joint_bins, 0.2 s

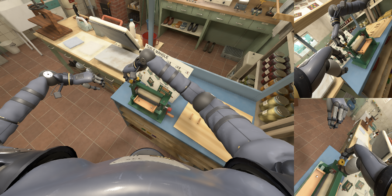R joints 53 2 -56 80 50 -72 -7, 539 128 250, 0 0 -100, 41 91 0, 18, tips 15 30 125, 23 63 125, 6 62 125, -10 43 56, -22 42 51. L joints 9 62 -15 95 121 -58 -73, 481 303 250, 18 -40 -90, -37 82 -43, 20, tips 15 -30 125, 24 -64 126, 7 -64 126, -10 -40 66, -22 -39 59. Torso joints 910. Base. Camera 119 6 746, 52 3 -85, 6 -100 0

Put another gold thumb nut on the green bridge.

127 127 127 125 128 130 126 8 128 125 128 128 129 128 129 129 128 128 128 128 128 128 128 128 128 128 127 129 127 127 53 128 128 128 128 128 128 128 128 128 128 128 128 128 128 128 128 128 128 128
